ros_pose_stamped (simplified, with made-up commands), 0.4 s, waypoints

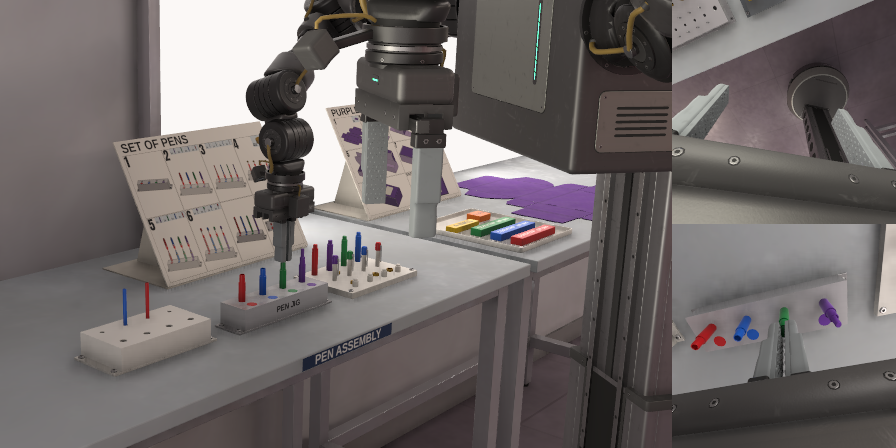R 307 -487 965, 1 -1 -100, -83 -55 0, 5. L 435 414 1271, 0 0 -100, 0 -100 0, 110. Base. Camera 730 1197 1465, -29 -93 -25, -96 29 3
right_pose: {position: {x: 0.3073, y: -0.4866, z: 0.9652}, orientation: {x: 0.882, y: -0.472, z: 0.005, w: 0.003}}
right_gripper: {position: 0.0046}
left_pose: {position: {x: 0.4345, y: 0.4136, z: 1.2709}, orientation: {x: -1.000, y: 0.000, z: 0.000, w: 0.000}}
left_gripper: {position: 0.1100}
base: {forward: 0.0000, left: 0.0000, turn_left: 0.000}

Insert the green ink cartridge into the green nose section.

right_pose: {position: {x: 0.3064, y: -0.4866, z: 0.9650}, orientation: {x: 0.882, y: -0.472, z: 0.005, w: 0.003}}
right_gripper: {position: 0.0196}
left_pose: {position: {x: 0.4344, y: 0.4137, z: 1.2709}, orientation: {x: -1.000, y: 0.000, z: 0.000, w: 0.000}}
base: {forward: 0.0001, left: 0.0000, turn_left: 0.000}
